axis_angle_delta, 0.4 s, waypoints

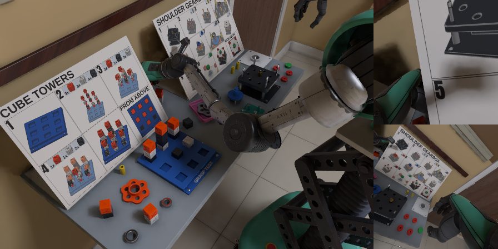R 431 -172 1034, 9 2 -100, 97 22 10, 40, tips 15 19 124, 21 74 125, 4 74 125, -12 75 122, -27 77 109. L 669 330 847, 41 -9 -91, -69 -68 -25, 12, tips 15 -27 124, 16 -63 125, 7 -44 73, -10 -40 66, -21 -39 59. Camera -134 738 1519, 57 -41 -71, -58 -82 1

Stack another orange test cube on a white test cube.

right position: 0.0 0.0 0.0; gripper: 4.0; thumb: 0.0 0.0 0.0; index: 0.0 0.0 0.0; middle: 0.0 0.0 0.0; ring: 0.0 0.0 0.0; little: 0.0 0.0 0.0
left position: -4.9 -2.1 3.3; rotation: 0.01 -0.03 -1.00 3.0; gripper: 0.0; thumb: 0.1 -1.5 -0.4; index: 0.2 1.3 -0.4; middle: 0.0 0.0 -0.5; ring: 0.0 0.0 -0.4; little: 0.1 0.0 -0.3
